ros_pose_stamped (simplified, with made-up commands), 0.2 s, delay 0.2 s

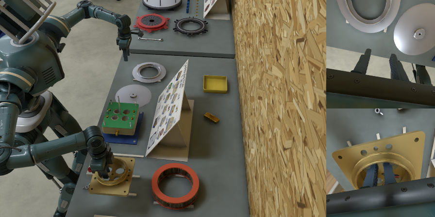R 432 -401 963, 8 0 -100, 0 100 0, 14. L 373 360 982, 0 0 -100, 0 -100 0, 43. Base. Camera 743 -1135 2019, -8 72 -68, 99 10 -1
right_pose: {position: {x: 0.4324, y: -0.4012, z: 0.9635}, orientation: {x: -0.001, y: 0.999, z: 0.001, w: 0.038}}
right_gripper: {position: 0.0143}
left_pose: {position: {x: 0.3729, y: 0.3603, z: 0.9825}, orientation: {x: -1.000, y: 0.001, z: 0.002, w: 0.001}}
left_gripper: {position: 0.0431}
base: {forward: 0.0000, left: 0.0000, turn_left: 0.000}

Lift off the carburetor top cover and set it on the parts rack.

right_pose: {position: {x: 0.4411, y: -0.4439, z: 0.9176}, orientation: {x: 0.000, y: 0.999, z: -0.001, w: 0.043}}
right_gripper: {position: 0.0000}
left_pose: {position: {x: 0.3725, y: 0.3607, z: 0.9824}, orientation: {x: -1.000, y: 0.001, z: 0.001, w: 0.000}}
